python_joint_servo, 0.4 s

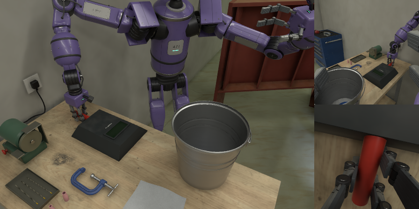R joints 66 121 -106 117 -85 35 -40, 224 -552 25, -1 0 -100, 71 -71 0, 25. L joints 60 60 6 85 -41 87 -31, 523 199 535, -3 -100 -8, -97 1 23, 128. Torso joints 519. Camera 1252 -380 833, -78 18 -60, 23 97 -1
right.servo_j([1.152, 2.108, -1.855, 2.037, -1.477, 0.617, -0.700])
right.gripper.move(0.025)
left.servo_j([1.048, 1.047, 0.100, 1.486, -0.716, 1.515, -0.537])
left.gripper.move(0.128)
torso.move(0.519)

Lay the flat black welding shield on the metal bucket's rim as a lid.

right.servo_j([1.230, 2.227, -1.808, 2.086, -1.406, 0.753, -0.773])
right.gripper.move(0.000)
left.servo_j([1.047, 1.046, 0.099, 1.485, -0.716, 1.516, -0.538])
